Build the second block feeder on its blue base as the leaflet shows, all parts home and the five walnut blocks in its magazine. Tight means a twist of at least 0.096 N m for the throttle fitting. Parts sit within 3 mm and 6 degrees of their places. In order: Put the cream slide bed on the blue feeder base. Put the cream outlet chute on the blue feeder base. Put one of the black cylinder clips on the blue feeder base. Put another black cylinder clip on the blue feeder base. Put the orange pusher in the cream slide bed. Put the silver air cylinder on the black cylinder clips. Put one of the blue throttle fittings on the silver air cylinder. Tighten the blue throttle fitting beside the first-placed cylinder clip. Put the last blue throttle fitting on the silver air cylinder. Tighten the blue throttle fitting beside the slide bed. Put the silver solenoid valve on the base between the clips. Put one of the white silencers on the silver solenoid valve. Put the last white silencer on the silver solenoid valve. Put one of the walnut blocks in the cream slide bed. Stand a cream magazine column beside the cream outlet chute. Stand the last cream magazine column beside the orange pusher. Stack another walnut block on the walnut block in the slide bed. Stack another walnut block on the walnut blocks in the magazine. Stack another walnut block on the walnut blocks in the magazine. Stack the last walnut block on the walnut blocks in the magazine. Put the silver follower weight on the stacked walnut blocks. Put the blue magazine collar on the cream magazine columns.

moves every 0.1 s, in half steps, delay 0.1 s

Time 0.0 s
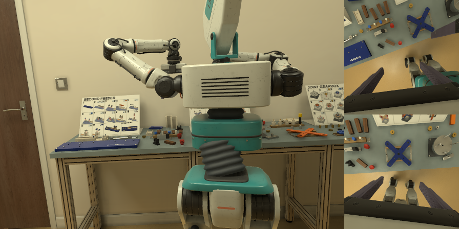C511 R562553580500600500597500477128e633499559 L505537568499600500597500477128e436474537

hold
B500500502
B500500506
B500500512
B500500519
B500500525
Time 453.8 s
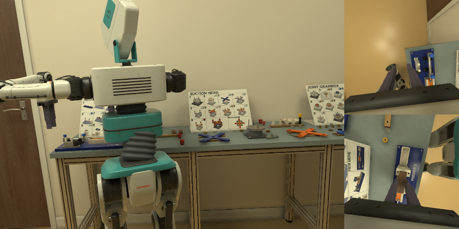C511 R409576613501600500499500400024e481505633 L335569577501600500503500600038e317514505

R500510500
R500510498
R500510498
R500510500
R500512500
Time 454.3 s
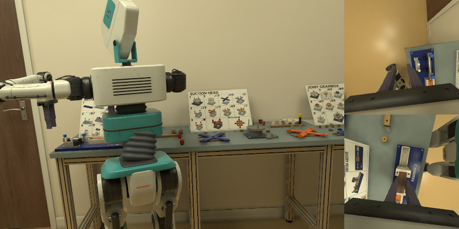C511 R409579613501600500499500400024e481507634 L335569577501600500503500600038e317514505

R500512500
R500510500
R500510500
R500512500
R500512500
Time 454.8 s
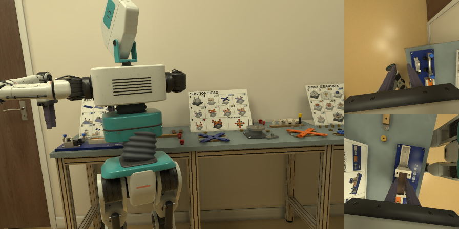C511 R409582613501600500499500400024e481508634 L335569577501600500503500600038e317514505

R500510500
R500510500
R500512500
R500512500
R500510500
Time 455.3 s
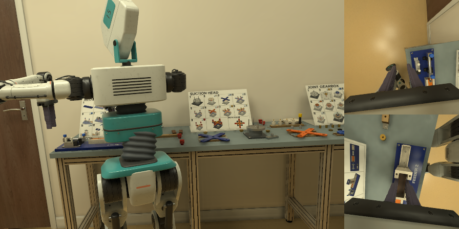C511 R409585613501600500499500400024e481510634 L335569577501600500503500600038e317514505

R500510500
R500512500
R500512500
R500510500
R500510500
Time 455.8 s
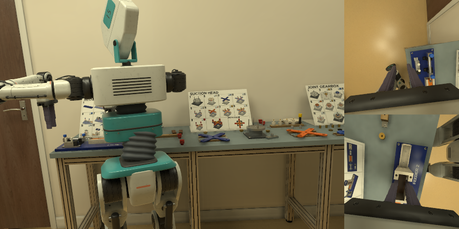C511 R409588613501600500499500400024e481512634 L335569577501600500503500600038e317514505

R500512500
R498512500
R498510500
R500510500
R502512500
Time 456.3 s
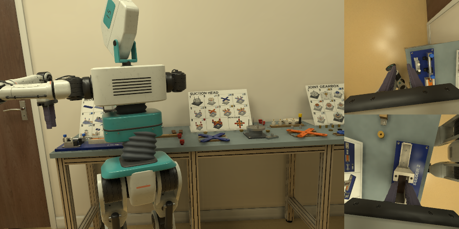C511 R409591613501600500499500400024e480513634 L335569577501600500503500600038e317514505

R502512500
R500510500
R500508500
R500506500
R500506500
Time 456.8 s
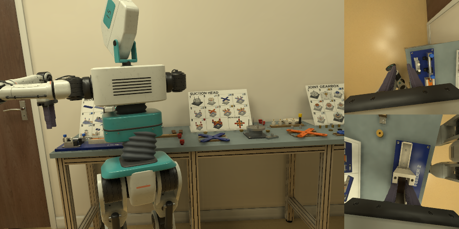C511 R409594613501600500499500400024e480515634 L335569577501600500503500600038e317514505

R500506500
R500506500
R500500500
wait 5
R500500500500500500515
R500500500500500500512
hold
hold
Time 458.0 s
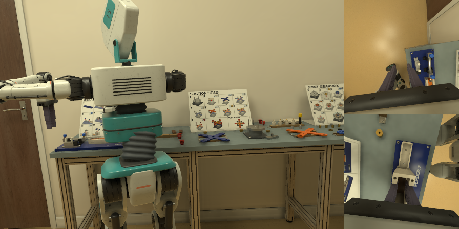C511 R409594613501600500499500400035e480515634 L335569577501600500503500600038e317514505

hold
R498488500
R498470500
R500446500
R502430500
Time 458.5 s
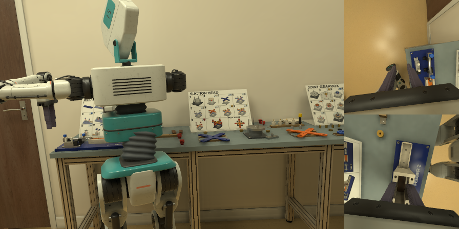C511 R409589613500600500499500400036e481511634 L335569577501600500503500600038e317514505

R500422500
R500424500
R502452500
R502484500
hold
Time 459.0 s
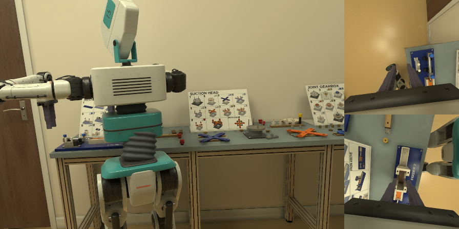C511 R409572613500600501499501400036e481504633 L335569577501600500503500600038e317514505

hold
R516496514500492500500
R535492527500484500500
R549494537500478502500
R557498541500472500500
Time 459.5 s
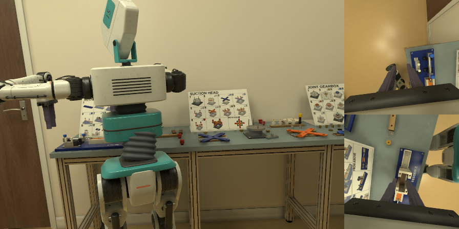C511 R414571617500600501507501400036e489504636 L335569577501600500503500600038e317514505

R559504537500468500500
R557508529500468500500
R557510525500468498500
R557512525500470498500
R555514525500470498500
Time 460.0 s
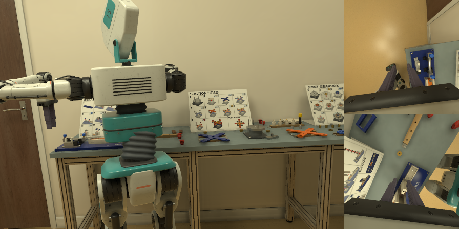C511 R430573626499600501536501407036e506507638 L335569577501600500503500600038e318514504

R555512525500468498500
R557510525500468500500
R557510525500470500500
R557512525500470498500
R556512523500468498500
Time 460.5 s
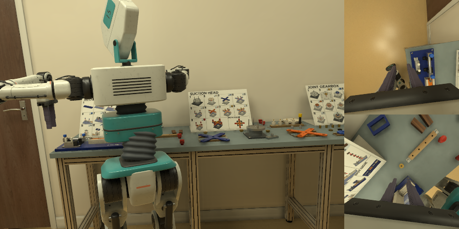C511 R446576633499600501562501422036e523510637 L335569577501600500503500600038e318514504

R557512525500468500500
R555512525500468500500
R555512525500468498500
R555510525500470498500
R555510525500470498500e548500479
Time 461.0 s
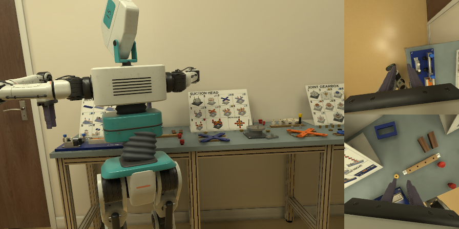C511 R461580639499600500583501444036e538513632 L335569577501600500503500600038e318514504

R555510525500468500500 Le500500500
R555508527500468500500e546504477
R555510527500468500500
R557516525500470498500
R555514527500470498500
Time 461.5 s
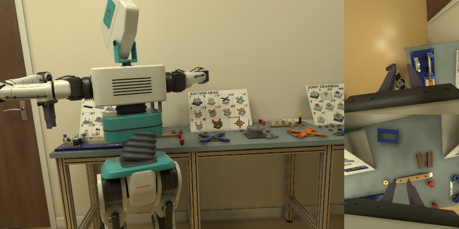C511 R477583646499600500596501472036e550514626 L335569577501600500503500600038e317514505

R555512527500468498500
R555512525500468500500
R555524527500470500500
R555538529502474500500
R551556527502480500500
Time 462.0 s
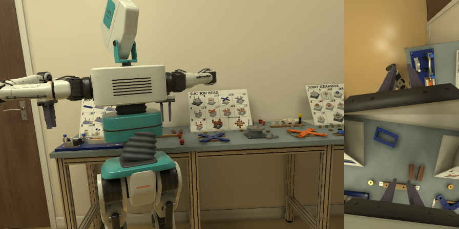C511 R492588654499600499600501501036e559517619 L335569577501600500503500600038e317514505

R542570523500486498500
R524566516
R510552506502498500500
R504540502e498504500
R502530500 Le500498500
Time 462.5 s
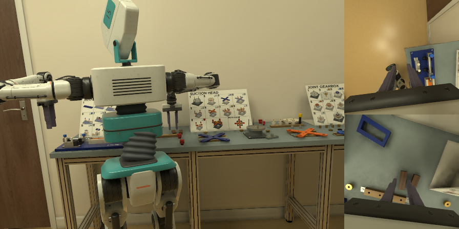C511 R500604658500600500600500510036e561521617 L335569577501600500503500600038e318513504

R498520500500500500500
R498512498
R500502500
R500502500
R500502500500500500464
